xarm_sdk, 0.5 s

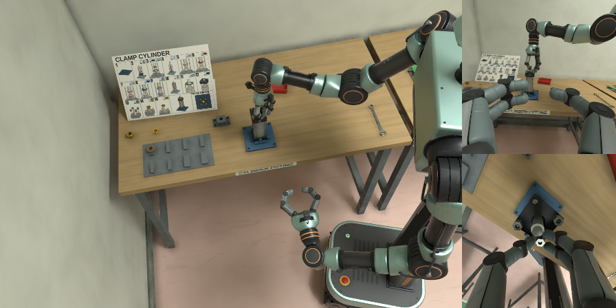R 592 -240 1041, 0 0 -100, -47 -88 0, 13, tips 0 -16 146, 12 14 146, -12 15 147. L 422 94 1080, 37 -92 11, -93 -37 0, 29, tips 0 24 129, 12 -23 131, -12 -23 131. Base. Camera 395 754 2317, 19 -52 -84, -97 -21 -9
right.set_servo_cartesian([591.8, -239.5, 1041.4, 179.8, 0.1, -28.2])
right.set_gripper_position(90)
right.move_thumb(0.0, -15.7, 145.6)
right.move_index(11.5, 14.4, 146.3)
right.move_middle(-11.5, 15.3, 147.1)
left.set_servo_cartesian([421.8, 94.5, 1080.5, 0.8, -83.9, 110.9])
left.set_gripper_position(197)
left.move_thumb(0.0, 23.5, 129.2)
left.move_index(11.5, -23.0, 130.6)
left.move_middle(-11.5, -22.7, 130.5)
base.move(0.0, 0.0, 0.0)

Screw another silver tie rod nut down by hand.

right.set_servo_cartesian([591.6, -238.5, 1041.4, 180.0, 0.3, -14.4])
right.set_gripper_position(84)
right.move_thumb(0.0, -13.2, 145.6)
right.move_index(11.5, 13.3, 146.3)
right.move_middle(-11.5, 12.8, 146.6)
left.set_servo_cartesian([421.7, 94.3, 1080.5, 0.4, -83.9, 111.3])
left.set_gripper_position(195)
left.move_thumb(0.0, 23.6, 129.2)
left.move_index(11.5, -22.4, 130.8)
left.move_middle(-11.5, -22.6, 130.1)
base.move(-0.1, 0.0, 0.0)
